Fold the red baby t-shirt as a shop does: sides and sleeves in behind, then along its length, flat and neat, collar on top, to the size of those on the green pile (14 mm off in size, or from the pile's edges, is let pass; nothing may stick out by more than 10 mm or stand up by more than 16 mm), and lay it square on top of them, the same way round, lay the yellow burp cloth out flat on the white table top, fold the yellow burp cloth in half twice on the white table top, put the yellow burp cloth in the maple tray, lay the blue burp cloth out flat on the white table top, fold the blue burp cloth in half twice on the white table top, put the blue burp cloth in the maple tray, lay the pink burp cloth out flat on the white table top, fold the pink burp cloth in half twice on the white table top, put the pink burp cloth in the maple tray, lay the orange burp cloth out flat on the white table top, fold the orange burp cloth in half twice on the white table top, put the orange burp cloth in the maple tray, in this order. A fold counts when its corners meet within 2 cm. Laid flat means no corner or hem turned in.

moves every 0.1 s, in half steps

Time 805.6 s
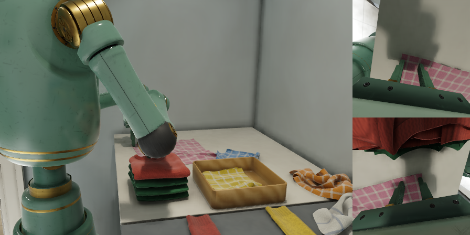C513 R483603504499600503406500467036e489555431 L463603560501600500594499534036e391560566

hold
hold
R500494497 L499496502503500497500
R500488497502500501500 L499490502505500497500
R498482499 L498484499505500497500
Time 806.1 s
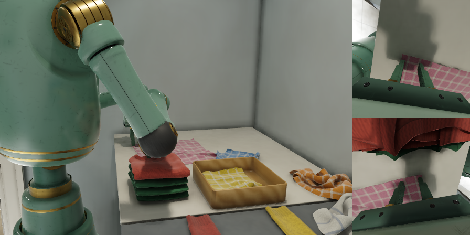C513 R483602504499600503406500467036e489554430 L462602560502600502594497534036e390560566

R497482500502498501500 L497482497505500494500
R494482500 L497484497506500492500
R488484498 L495484496506500492500
R485488496 L489484491505500494500
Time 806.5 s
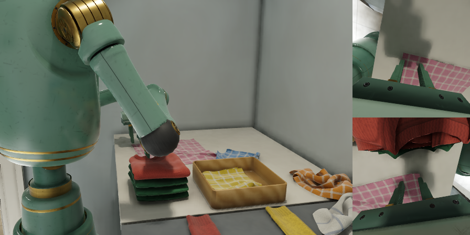C513 R482598504499600504406500466036e491554431 L462598560508600506594491533036e388561566

R481490497 L485486487505500494500
R481492497 L485488487504500495500
R484496497 L486492488503500497500
R488498498 L491496492
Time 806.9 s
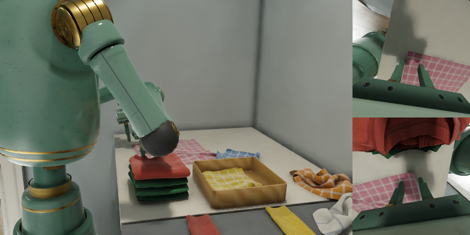C513 R478596503499600504406500466036e490554431 L459596557511599509593487533036e384561565

hold
hold
hold
hold
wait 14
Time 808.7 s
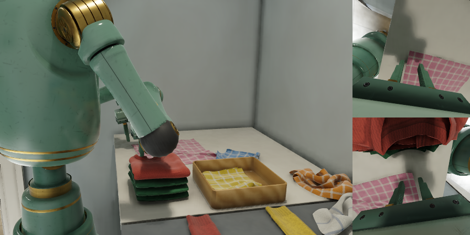C513 R477596503499600504406500466036e490554431 L458596557511599509593486533036e384562565

R515488504501506498500
R531478510503510497500
R540472515504512498500
R545468517504514498500
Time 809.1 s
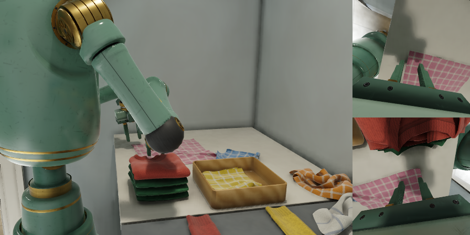C513 R484591506500600506404502474036e493552432 L458596557511599509593486533036e384562565

R550468521503514500500e521486515
R556468524504516498500e519486518
R562472526504518495500e521484518
R566478527504518495500e520486520
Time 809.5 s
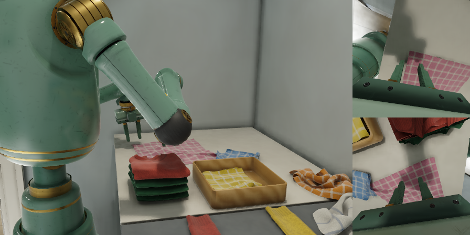C513 R498585511503600509401504486036e498549436 L458596557511599509593486533036e384561565

R568484528504520498500e513490522
R566492530505522497500
R571496534504526495500
R575500535504528495500
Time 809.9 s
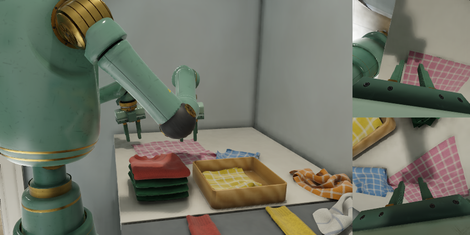C513 R513583518507599510400506505036e501546442 L458596557511599509593486533036e384561565

R578504537505528494500
R578508535505528494500
R572508532502528494500
R568508531502526494500
